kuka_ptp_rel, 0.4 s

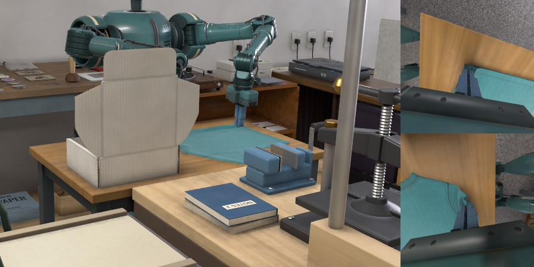R joints 100 34 -104 108 98 -81 -17, 410 -112 40, -6 0 -100, -100 2 6, 4. L joints 102 30 -112 94 103 -75 -32, 470 127 21, -6 -1 -100, 100 -2 -6, 3. Torso joints 341. Base. Camera 1995 -1300 561, -74 61 -27, 63 78 4

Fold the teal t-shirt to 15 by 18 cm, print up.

R: PTP_REL {A1 0.38, A2 -1.89, A3 2.15, A4 -7.99, A5 4.48, A6 -3.78, A7 -6.12}
R: GRIP(2.7)
L: PTP_REL {A1 -0.22, A2 -1.43, A3 1.05, A4 -4.26, A5 3.00, A6 -3.22, A7 -3.09}
L: GRIP(0.4)
